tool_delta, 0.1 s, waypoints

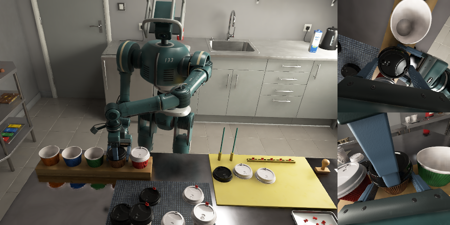R -219 832 945, -2 37 -93, -100 0 2, 80. L -219 779 937, 0 100 0, -11 0 99, 81. Base. Camera 898, 1 52 85, 100 -3 0

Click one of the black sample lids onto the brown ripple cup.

R500500500500500500486 L500500502500500500491 B500500500
